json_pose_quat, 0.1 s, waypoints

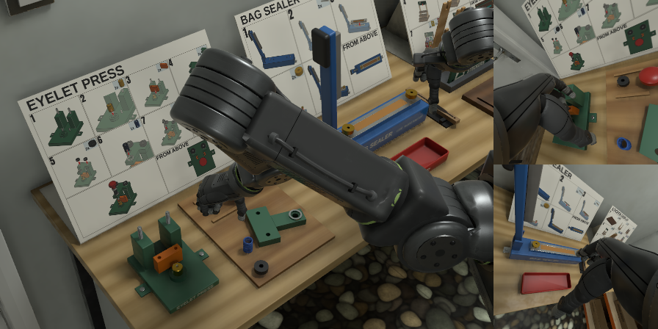R 465 89 279, 0 0 -100, 100 0 0, 81, tips 13 -10 103, 18 89 104, 3 89 105, -11 90 102, -24 88 86. L 329 473 122, 5 -2 -100, -36 -93 0, 45, tips 13 0 105, 12 -78 105, 5 -36 62, -8 -34 55, -18 -32 50. Base. Camera -425 475 939, 73 -5 -68, -5 -100 1
{"right": {"position": [0.465, 0.089, 0.279], "rotation": [0.000, -0.708, -0.707, 0.001], "gripper": 0.081, "thumb": [0.013, -0.010, 0.103], "index": [0.018, 0.089, 0.104], "middle": [0.003, 0.089, 0.105], "ring": [-0.011, 0.090, 0.102], "little": [-0.024, 0.088, 0.086]}, "left": {"position": [0.329, 0.473, 0.122], "rotation": [0.004, 0.983, -0.181, 0.026], "gripper": 0.045, "thumb": [0.013, 0.000, 0.105], "index": [0.012, -0.078, 0.105], "middle": [0.005, -0.036, 0.062], "ring": [-0.008, -0.034, 0.055], "little": [-0.018, -0.032, 0.050]}, "base": [0.000, 0.000, 0.000]}

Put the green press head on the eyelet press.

{"right": {"rotation": [0.000, -0.708, -0.707, 0.000]}, "left": {"position": [0.337, 0.461, 0.123], "rotation": [0.007, 0.969, -0.247, 0.023], "middle": [0.005, -0.037, 0.061], "little": [-0.017, -0.032, 0.049]}, "base": [0.000, 0.001, -0.001]}
